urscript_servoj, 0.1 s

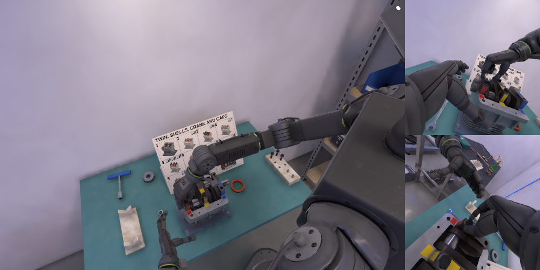R joints 43 6 -69 76 50 -54 -14, 464 131 224, 0 0 -100, 29 96 0, 7, tips 14 26 104, 13 54 105, 5 38 58, -8 35 52, -18 34 47. L joints 36 62 -97 89 56 42 66, 416 206 227, 13 -92 -36, -98 -7 -20, 81, tips 12 25 95, 18 -104 95, 3 -104 96, -10 -104 93, -24 -101 75. Torso joints 938. Base. Camera 137 363 976, 48 -50 -72, -75 -66 -4
servoj([0.7554, 0.0978, -1.1959, 1.3351, 0.8781, -0.9511, -0.2519]) # right
rq_move(233) # right
set_thumb([0.014, 0.026, 0.104]) # right
set_index([0.013, 0.054, 0.105]) # right
set_middle([0.005, 0.038, 0.058]) # right
set_ring([-0.008, 0.035, 0.052]) # right
set_little([-0.018, 0.034, 0.047]) # right
servoj([0.6370, 1.0905, -1.6997, 1.5580, 0.9811, 0.7410, 1.1596]) # left
rq_move(0) # left
set_thumb([0.012, 0.025, 0.095]) # left
set_index([0.018, -0.104, 0.095]) # left
set_middle([0.003, -0.104, 0.096]) # left
set_ring([-0.010, -0.104, 0.093]) # left
set_little([-0.024, -0.101, 0.075]) # left
set_torso([0.938])
set_base([0.000, 0.000, 0.0000])

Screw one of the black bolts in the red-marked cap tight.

servoj([0.7540, 0.0981, -1.1965, 1.3343, 0.8775, -0.9495, -0.2525]) # right
rq_move(230) # right
set_thumb([0.005, 0.026, 0.104]) # right
set_index([0.020, 0.054, 0.105]) # right
set_middle([0.005, 0.038, 0.057]) # right
set_ring([-0.008, 0.035, 0.051]) # right
set_thumb([0.013, 0.026, 0.094]) # left
set_middle([0.004, -0.105, 0.096]) # left
set_little([-0.024, -0.100, 0.076]) # left
